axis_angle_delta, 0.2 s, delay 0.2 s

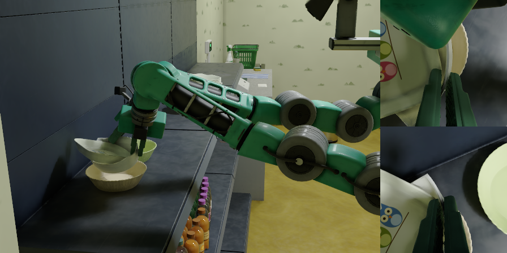R 806 -59 1296, 65 -5 -76, -14 -99 -5, 5. L 708 25 1293, 28 -35 -89, -95 -23 -21, 8. Base. Camera 370 1116 1694, 17 -95 -28, -99 -17 -2

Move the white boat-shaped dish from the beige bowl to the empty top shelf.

right position: -1.2 -1.0 3.6; rotation: 0.62 -0.65 0.43 6.6; gripper: 0.0
left position: -1.5 -1.6 3.4; rotation: 0.50 -0.66 0.56 7.5; gripper: 0.0
base: 0.0 0.0 0.0
